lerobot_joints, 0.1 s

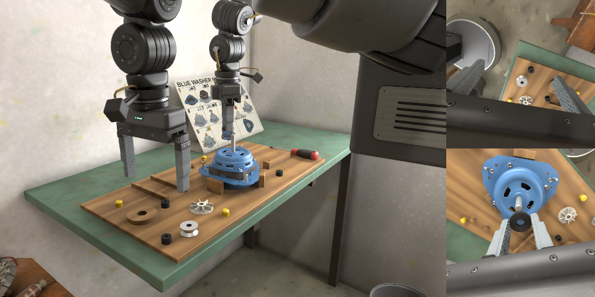R joints 107 16 -113 99 -69 13 127, 525 -129 190, 0 0 -100, -71 70 0, 33. L joints 112 41 -114 130 -72 7 86, 420 271 205, 0 0 -100, 100 1 0, 110. Torso joints 767. Base. Camera 39 647 430, 51 -80 -32, -84 -54 -1
{"right_j1.pos": 106.5, "right_j2.pos": 15.8, "right_j3.pos": -113.0, "right_j4.pos": 99.0, "right_j5.pos": -69.3, "right_j6.pos": 12.7, "right_j7.pos": 127.1, "right_grip.pos": 30, "left_j1.pos": 112.4, "left_j2.pos": 41.3, "left_j3.pos": -114.5, "left_j4.pos": 129.6, "left_j5.pos": -72.2, "left_j6.pos": 7.0, "left_j7.pos": 86.1, "left_grip.pos": 100, "t1.pos": 767.4, "forward.pos": 0.0, "left.pos": 0.0, "turn_left.pos": 0.0}

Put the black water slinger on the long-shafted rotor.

{"right_j1.pos": 106.4, "right_j2.pos": 16.4, "right_j3.pos": -113.0, "right_j4.pos": 100.1, "right_j5.pos": -69.2, "right_j6.pos": 12.2, "right_j7.pos": 127.5, "right_grip.pos": 27, "left_j1.pos": 112.4, "left_j2.pos": 41.2, "left_j3.pos": -114.4, "left_j4.pos": 129.6, "left_j5.pos": -72.2, "left_j6.pos": 7.1, "left_j7.pos": 86.2, "left_grip.pos": 100, "t1.pos": 767.4, "forward.pos": 0.0, "left.pos": 0.0, "turn_left.pos": 0.0}
